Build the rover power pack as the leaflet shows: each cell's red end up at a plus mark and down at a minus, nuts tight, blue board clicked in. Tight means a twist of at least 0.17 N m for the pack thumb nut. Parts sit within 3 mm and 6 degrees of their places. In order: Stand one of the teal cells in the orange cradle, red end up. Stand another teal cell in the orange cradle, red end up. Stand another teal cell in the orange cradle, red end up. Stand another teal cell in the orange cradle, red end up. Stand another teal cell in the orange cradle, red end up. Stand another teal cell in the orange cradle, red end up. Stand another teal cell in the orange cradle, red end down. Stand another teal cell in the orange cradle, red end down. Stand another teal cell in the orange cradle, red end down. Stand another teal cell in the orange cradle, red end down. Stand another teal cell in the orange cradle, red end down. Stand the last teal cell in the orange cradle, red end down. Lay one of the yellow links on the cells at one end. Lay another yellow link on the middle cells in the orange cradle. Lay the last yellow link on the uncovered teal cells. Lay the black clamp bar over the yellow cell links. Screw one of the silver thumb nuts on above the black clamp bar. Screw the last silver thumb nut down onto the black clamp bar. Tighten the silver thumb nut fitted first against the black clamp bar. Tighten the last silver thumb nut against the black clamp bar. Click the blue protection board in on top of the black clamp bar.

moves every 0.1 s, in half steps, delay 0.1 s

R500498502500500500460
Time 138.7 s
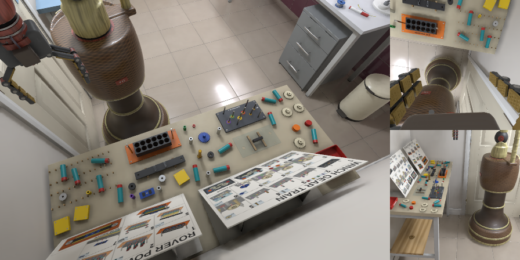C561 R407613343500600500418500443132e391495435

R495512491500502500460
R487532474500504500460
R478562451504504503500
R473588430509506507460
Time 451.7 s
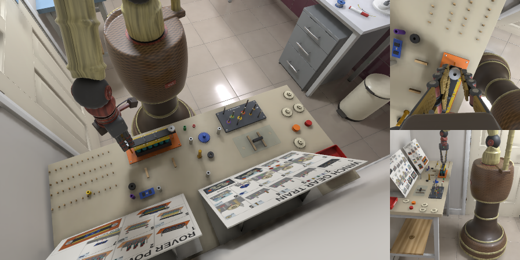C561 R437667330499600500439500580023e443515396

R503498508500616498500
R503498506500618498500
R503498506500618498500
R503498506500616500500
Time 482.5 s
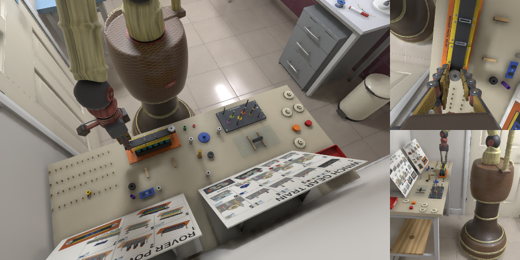C561 R438669330500600500541500409024e442516395

R497496506500602502500
R497496508502600502500
R497496508502600500500
R497496508502602500500
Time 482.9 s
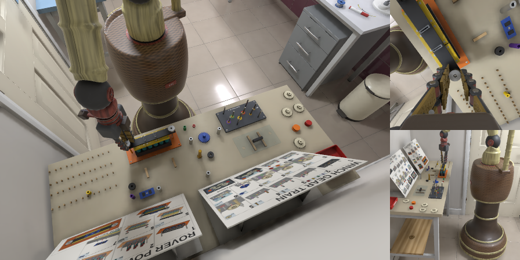C561 R438669329500600500471500404023e442516395

R497496510502600500500
R499496510502568500500
R501496510502530500500
R503496508502508500500
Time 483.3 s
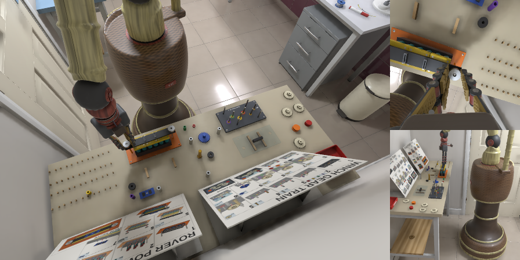C561 R438669329500600499426500433024e442516395

hold
R503496508502504500500
R503496508502526500500
R503496508502554500500
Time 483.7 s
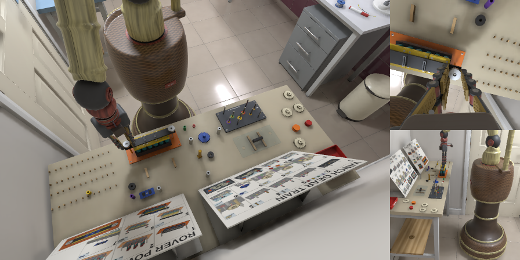C561 R437669330500600500423500436023e442516395

R503496508502550500500
hold
R503498506500506498500
hold
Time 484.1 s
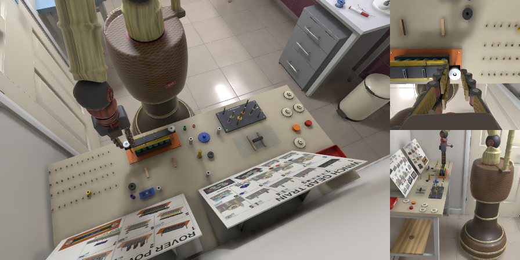C561 R437669330499600500409499459023e443516395

hold
R502496502500500500500
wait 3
R500496502
hold
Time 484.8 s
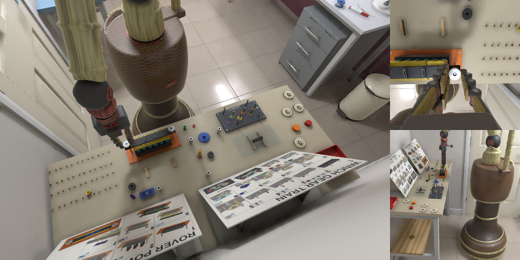C561 R437669330500600500409500459023e443516395

hold
hold
hold
R500496502500500500512
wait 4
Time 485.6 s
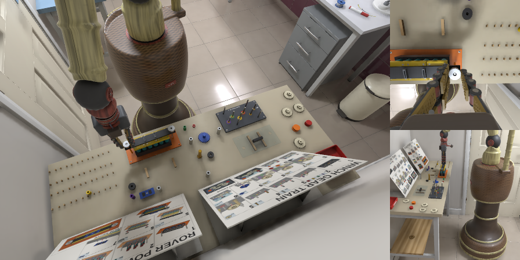C561 R437669330500600500409500459024e442516395

hold
R501498504
hold
R503488504500496500500
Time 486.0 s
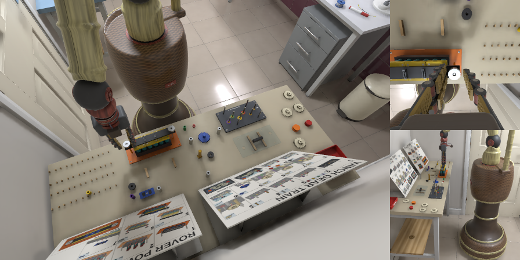C561 R437669330500600500409500459035e442517395

R505468507500484500500
R515458510500466500500
R532466516500444500500
R547482522502422500500
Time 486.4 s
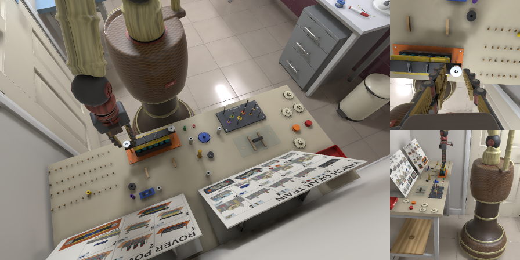C561 R439663331500600500417500444035e444513399

R555494525502404500500
R557496524500392500500
R555498525500388498500
R553496525500388498500
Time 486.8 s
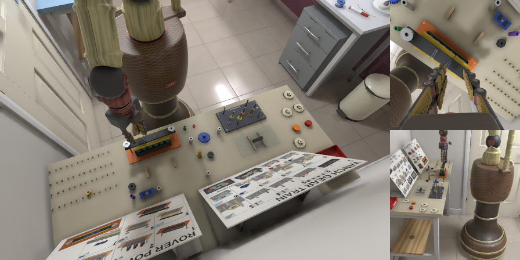C561 R449662335499600500463500407035e448512402

R551496525500390498500
R551496525500390500500
R553496525500388500500
R555496523500388498500
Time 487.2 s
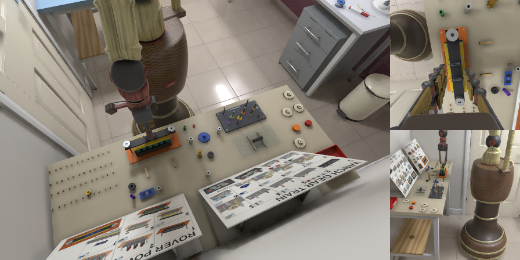C561 R460662340499600500541500409035e453510405

R557498526502388498500
R555500525500396498500
R551504523500410498500
R538514519500430498500
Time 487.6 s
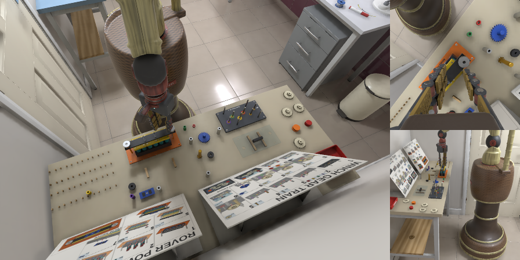C561 R472662344499600500594501466035e458510407

R521530511500456500500
R505534505500476498465
hold
R498502502
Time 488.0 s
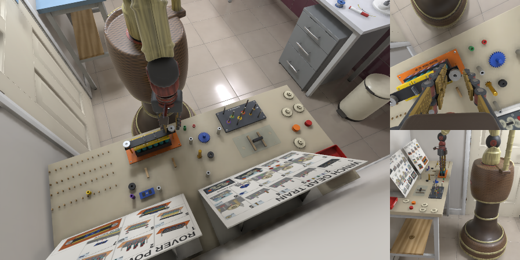C561 R478668347499600500600501502035e462512404

hold
hold
hold
hold
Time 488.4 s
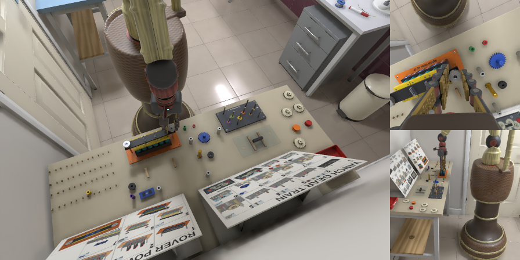C561 R478669347500600500600500503024e461513404

hold
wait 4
R498498500
hold
hold
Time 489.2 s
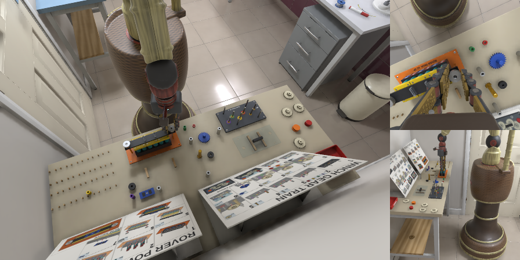C561 R478669347500600500600500503024e461513404

R498498500500546500500
R498498500500592500500
R498498500500614500500
R496498499500616502500
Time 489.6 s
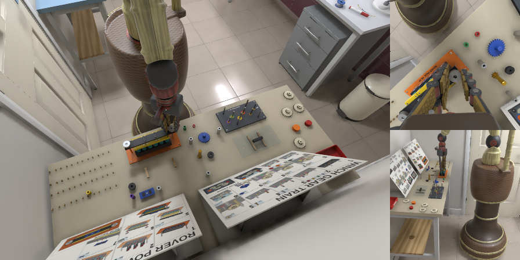C561 R478669347500600500593500462024e461513404

R494498501500618502500
R494498501500618500500
R494498503500618500500
R492498503500616502500
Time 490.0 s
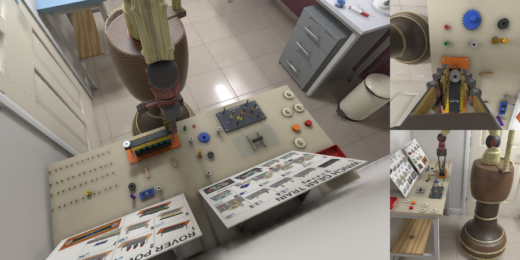C561 R478669346501600500524500403024e461513404

R491498505500616502500
R491498507502618500500
R493498507502618500500
R493498509502616500500
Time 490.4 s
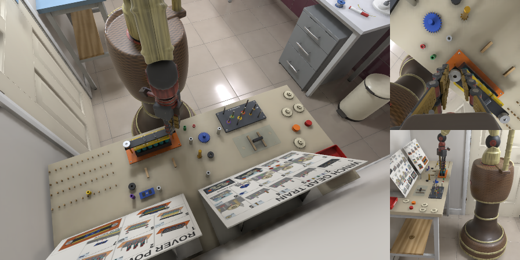C561 R478669345501600499445500417023e461513404

R493498509502616502500
R495498509502618500500
R494498511504618501500
R496498512504616501500
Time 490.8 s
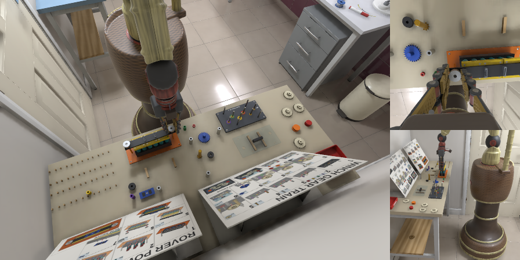C561 R478669345500600499403500475023e461512404

R496498512504616501500
R498498512502618500500
R499498510502618500500
R499498510502616498500
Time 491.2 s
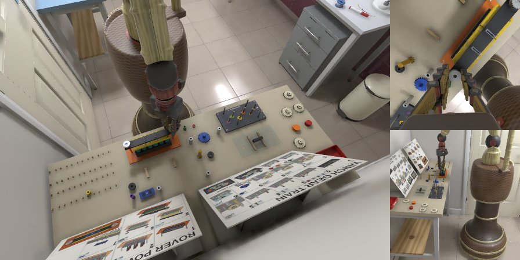C561 R477669345499600499422500563023e461513404

R501498510502616498500
R501498510500618500500
R501498508500618500500
R501498508500618498500
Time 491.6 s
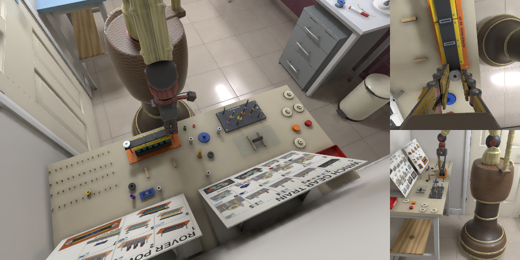C561 R477669346499600500484500599023e461513404

R501498506500616498500
R501498506500616500500
R501498504500618500500
R501498504500610500500
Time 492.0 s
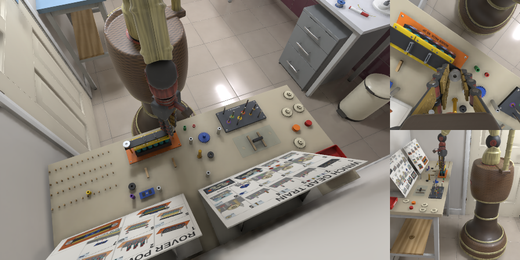C561 R477669346500600500570500572023e461513404

R502498502500570500500
R500498502500528500500
hold
hold
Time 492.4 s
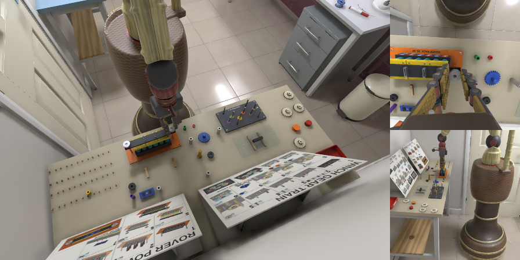C561 R477669346500600500589500546023e461513404

R500498502500500500510
R500498502500500500508
hold
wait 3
R500498502500492500500
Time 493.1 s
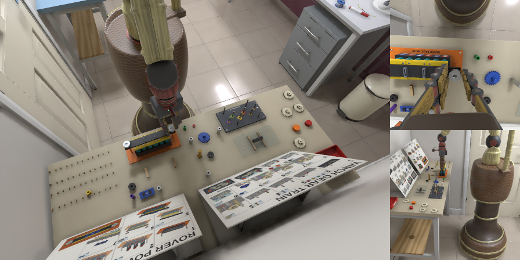C561 R477669346500600500589500546031e462513404

R498498502500454500500
R498496502500410500500
R500496502500388500500
R500496502500384500500
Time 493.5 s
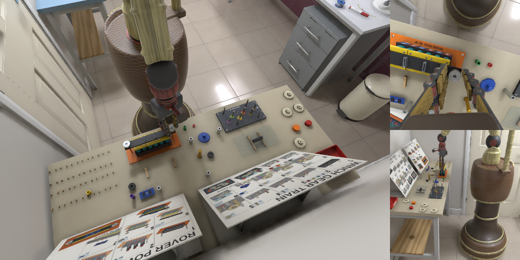C561 R477669346500600500562500579032e462513404

R500498502500384500500
R498498502500384500500
R498498502502384500500
R500496502502384500500
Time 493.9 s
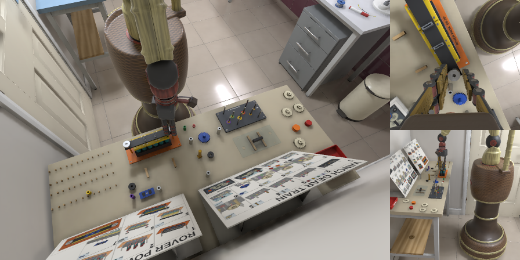C561 R477669346500600500494500600032e462513404

R500496502500384500500
R500496502500384498500
R498498502500386500500
R498498500500386500500
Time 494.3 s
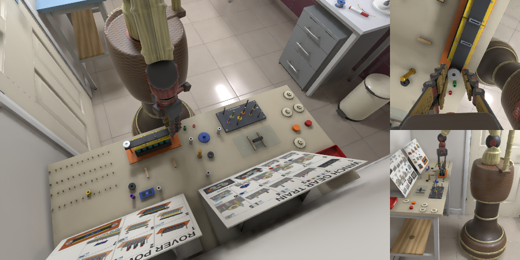C561 R477669347500600500422500562032e461513404

R500498502500384500500
R500496502500384500500
R500496502500384500500
R500496502500384500500
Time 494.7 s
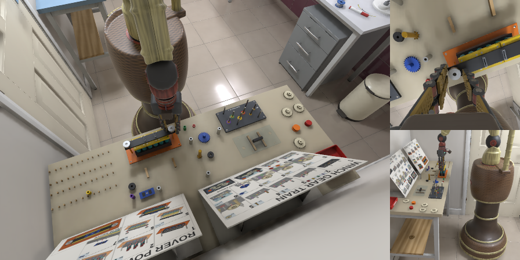C561 R477669346500600500403500474032e461513404

R500498502500384500500
R498498502500384500500
R498498502500384500500
R500496502500384500500
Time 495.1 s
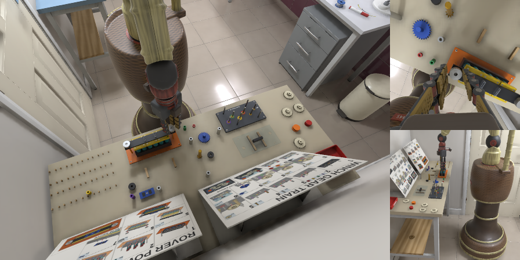C561 R477669346500600500455500411032e461513404

R500496502500384500500
R500496502500384500500
R500498502500384500500
R500498502500384500500
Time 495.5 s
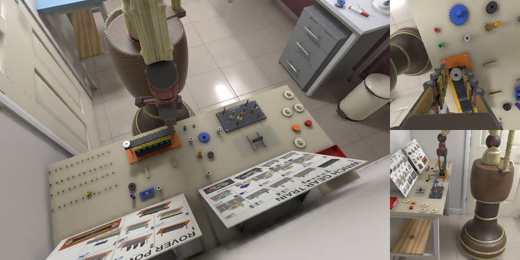C561 R477669346500600500536500407032e461513404

R498498502500384500500
R498496502500386500500
R500496502500386500500
R500496502500392500500
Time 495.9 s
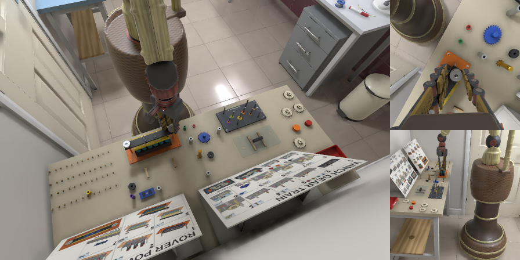C561 R477669346500600500589500454032e462513403

R500498502500430500500
R500498502500472500500
hold
R498496502500500498469
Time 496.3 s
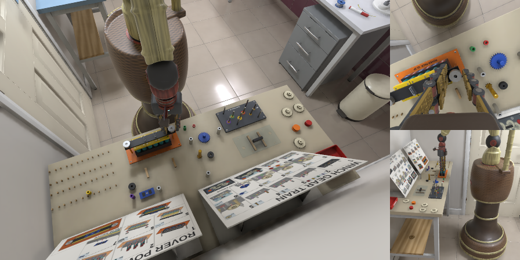C561 R477669346499600500600501504032e462513403

hold
hold
hold
hold
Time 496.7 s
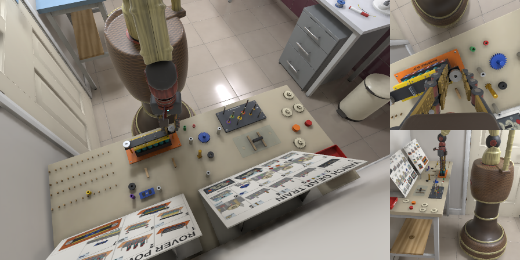C561 R477669346500600501600500504026e461513403

hold
hold
hold
R498496502500508502500
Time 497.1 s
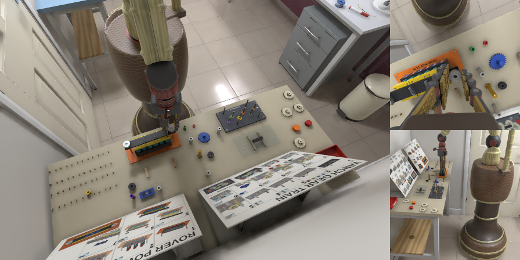C561 R478669346500600501600500504024e461513403

R498496502500546502500
R498496502500590500500
R498496502498612500500
R496496501500616502500
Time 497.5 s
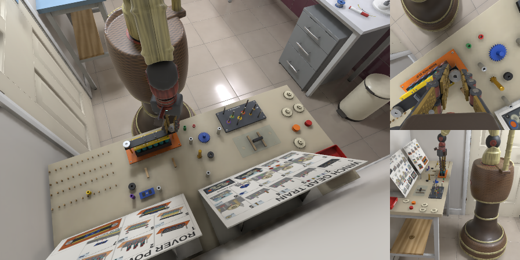C561 R478669346500600500593500463024e461513404

R496496501500618502500
R494496501500618500500
R494496503500618500500
R494496503500618500500
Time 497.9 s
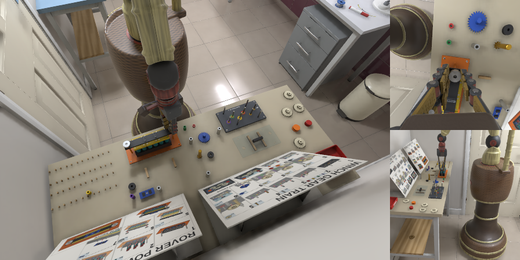C561 R478669346500600500536500407023e461513404

R493496505500618502500
R493496507500618502500
R493496507500618500500
R493496507502618500500
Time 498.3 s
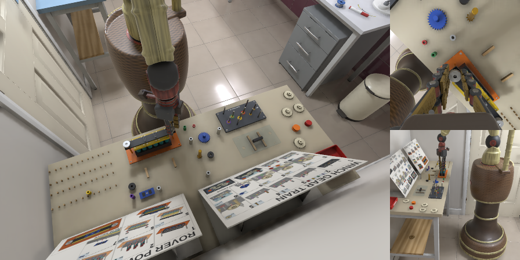C561 R478669346500600499455500411023e461513404

R493496509502618500500
R495496509502618502500
R495496509502618502500
R497496510502618500500
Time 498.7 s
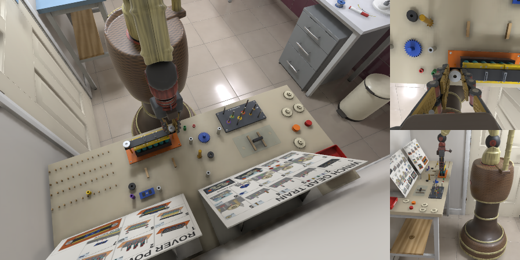C561 R478669345501600499407500464023e461513404

R497496510502618500500
R499496510502618500500
R499496510502618500500
R499496510502618498500
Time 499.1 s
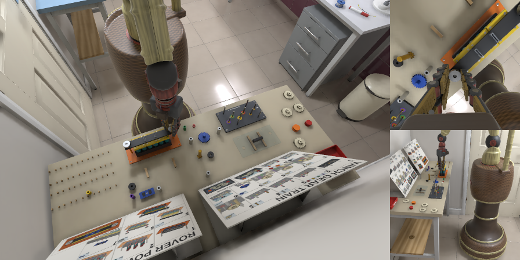C561 R477669345500600499411500545023e461513404

R499496508502618498500
R501496508502618498500
R501496508502618500500
R501496506502618500500
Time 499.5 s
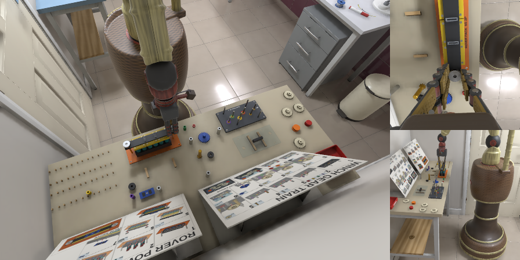C561 R477669346500600500473501596023e461513404

R501496506500618500500
R501496506500618500500
R501496504500618500500
R499496504500610500500
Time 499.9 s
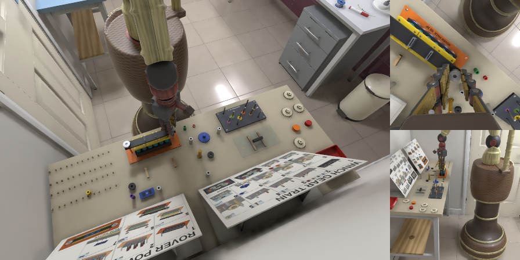C561 R477669346500600500553500585023e461513404

R499496504500572500500
hold
R499496504500506500500
hold
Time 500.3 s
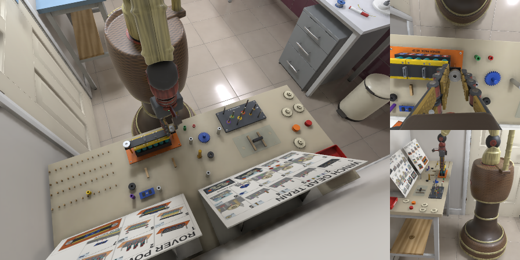C561 R477669346500600500588500547023e462513404

hold
R499496504500500500510
R499496504500500500509
hold
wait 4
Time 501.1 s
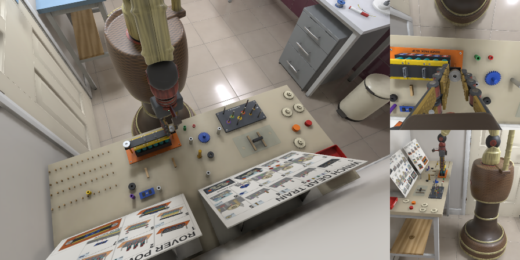C561 R477669346500600500589500546023e462513404

R500496502
hold
hold
R498498502500492500500
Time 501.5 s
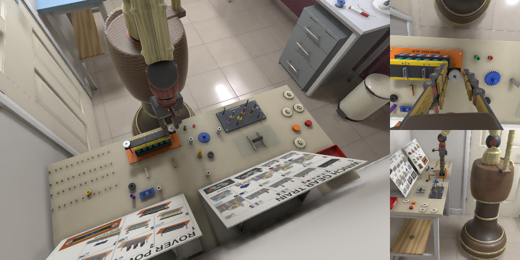C561 R477669346500600500589500546032e462513404

R498496502500456500500
R500496502500418500500
R500496502500396500500
R500498502500392500500
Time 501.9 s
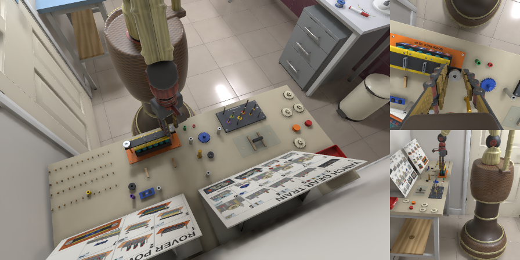C561 R477669346500600500571500570032e462513404

R498498502500392500500
R498498502502392500500
R500496502502392500500
R500496502500392500500
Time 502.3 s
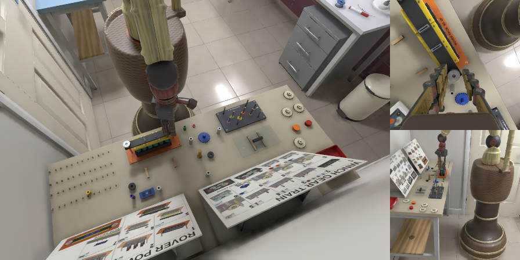C561 R477669346499600500491500600032e462513403

R500498502500392498500
R498498502500392500500
R498496500500392500500
R500496502500392500500
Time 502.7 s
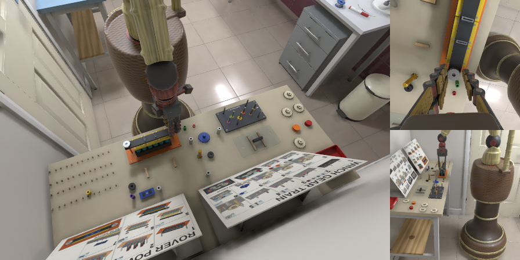C561 R477669346500600500431500572032e462513403

R500498502500392500500
R500498502500390500500
R500496502500390500500
R500496502500392500500
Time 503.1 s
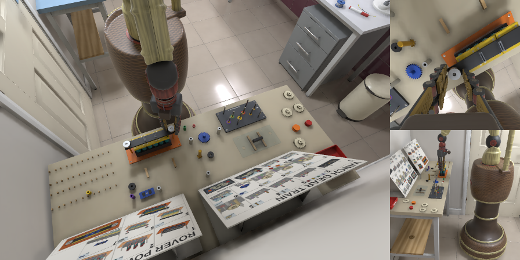C561 R477669346500600500400500492032e462513404

R498498502500392500500
R498498502500392500500
R500496502500392500500
R500496502500392500500
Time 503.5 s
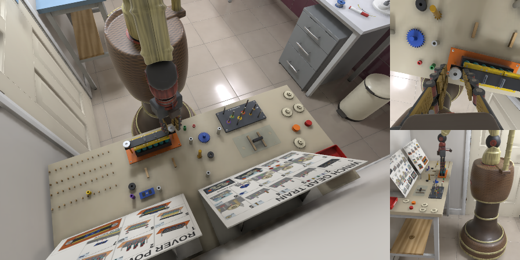C561 R477669346500600500428500431032e461513403

R500498502500392500500
R500498502500392500500
R500496502500392500500
R498496502500392500500
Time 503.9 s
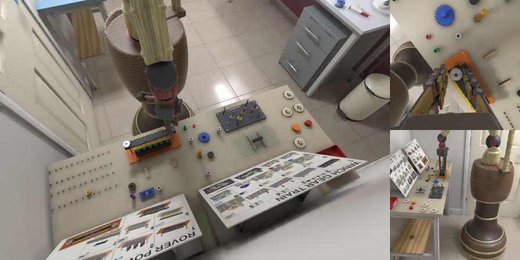C561 R477669346500600500497500400032e461513403

R498496502500392500500
R500498502500392500500
R500498502500392500500
R500498502500392500500
